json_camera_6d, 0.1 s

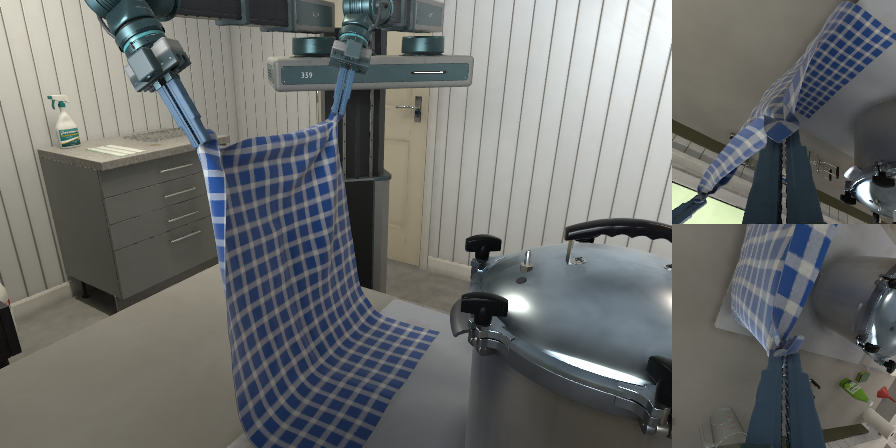R -200 -126 696, 49 87 9, 84 -43 -34, 3. L 6 -235 977, -20 97 -16, 97 22 13, 3. Camera 597, -1 -94 -35
{"right": {"position": [-0.200, -0.126, 0.696], "rotation": [0.253, -0.239, 0.938, 0.836, -0.433, -0.336], "gripper": 0.003}, "left": {"position": [0.006, -0.235, 0.977], "rotation": [-0.160, 0.126, 0.979, 0.966, 0.224, 0.129], "gripper": 0.003}}

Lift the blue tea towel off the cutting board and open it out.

{"right": {"position": [-0.200, -0.126, 0.696], "rotation": [0.253, -0.239, 0.938, 0.837, -0.432, -0.336], "gripper": 0.006}, "left": {"position": [0.007, -0.235, 0.977], "rotation": [-0.161, 0.128, 0.979, 0.966, 0.225, 0.130], "gripper": 0.005}}
